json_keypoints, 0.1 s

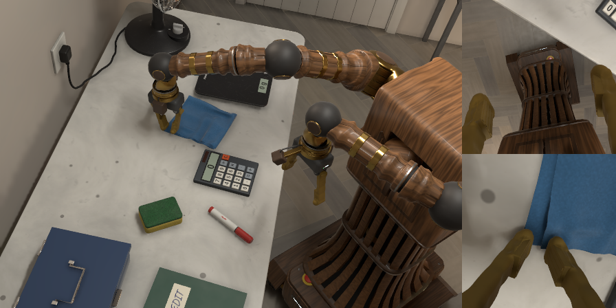R 529 -478 762, -6 9 -99, -50 86 11, 14. L 426 -62 920, 0 0 -100, 0 -100 0, 100. Camera 1096 444 1965, -42 -48 -77, -82 56 10
{"right": {"points": [535.9, -489.1, 881.7, 537.6, -493.3, 760.5, 520.5, -463.6, 764.2]}, "left": {"points": [425.6, -62.2, 1039.6, 425.5, -121.8, 919.4, 425.5, -1.8, 919.7]}}

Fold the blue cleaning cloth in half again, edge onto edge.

{"right": {"points": [536.1, -488.2, 878.3, 537.7, -492.3, 757.2, 520.6, -462.7, 760.8]}, "left": {"points": [425.7, -62.1, 1039.4, 425.7, -121.8, 919.3, 425.7, -1.8, 919.5]}}
